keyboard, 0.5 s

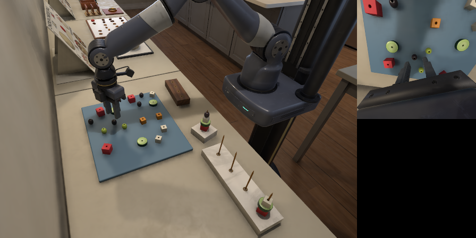R -213 516 606, 1 100 0, 81 -1 -59, 35. Base. Camera 590, 3 66 75, 100 -5 0

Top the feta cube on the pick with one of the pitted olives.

> a3 f40 w1
